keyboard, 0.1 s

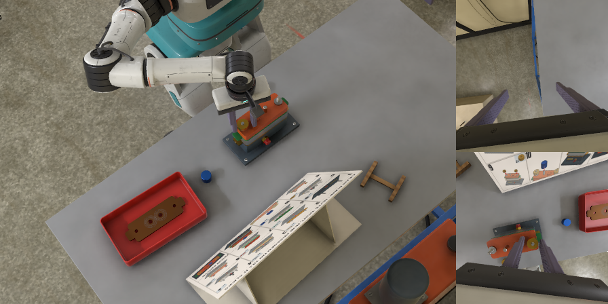R -47 1519 813, 0 100 0, -96 0 -29, 41. L 511 1503 1215, 0 100 0, -76 0 -65, 128. Base. Camera 2562, -5 90 43, 100 6 0

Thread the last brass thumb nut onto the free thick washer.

R> a1 r10 q1
